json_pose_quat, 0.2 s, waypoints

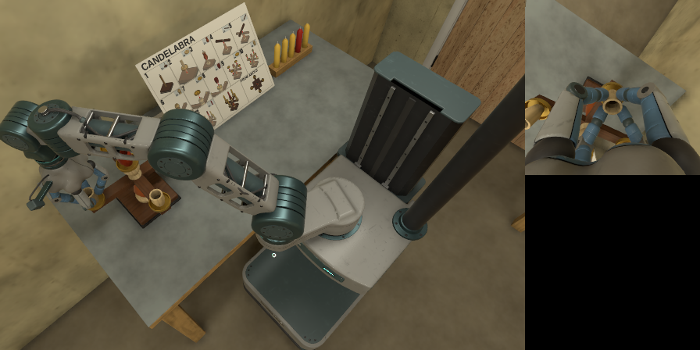R 499 -430 184, 0 -1 -100, -22 -98 1, 26, tips 0 -22 157, 22 0 157, 0 23 157, -23 0 157. Base. Camera 476 146 938, -37 -36 -86, -72 70 1
{"arm": {"position": [0.499, -0.430, 0.184], "rotation": [0.004, 0.994, -0.110, -0.002], "gripper": 0.026, "thumb": [0.000, -0.022, 0.157], "index": [0.022, 0.000, 0.157], "middle": [0.000, 0.023, 0.157], "ring": [-0.023, 0.000, 0.157]}, "base": [0.000, 0.000, 0.000]}

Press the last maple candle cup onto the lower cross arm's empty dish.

{"arm": {"position": [0.499, -0.431, 0.185], "rotation": [0.003, 0.994, -0.108, -0.002], "gripper": 0.032, "thumb": [0.000, -0.026, 0.157], "index": [0.026, 0.000, 0.157], "middle": [0.000, 0.027, 0.157], "ring": [-0.027, 0.000, 0.157]}}
